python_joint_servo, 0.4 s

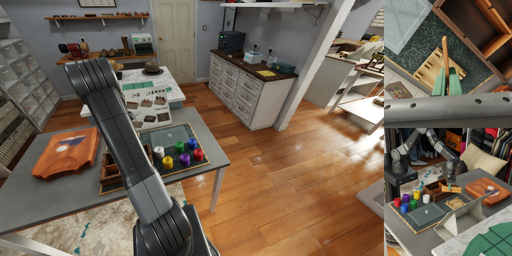R joints -17 49 68 0 63 -30, 643 113 149, 0 0 -100, -74 67 0, 5. Torso joints 472. Base. Camera -88 -27 728, 72 -25 -65, -33 -94 0
arm.servo_j([-0.302, 0.847, 1.190, -0.002, 1.105, -0.529])
arm.gripper.move(0.005)
torso.move(0.472)
base.move(0.000, 0.000, 0.000)

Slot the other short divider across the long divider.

arm.servo_j([-0.326, 0.751, 1.378, -0.003, 1.013, -0.223])
arm.gripper.move(0.000)
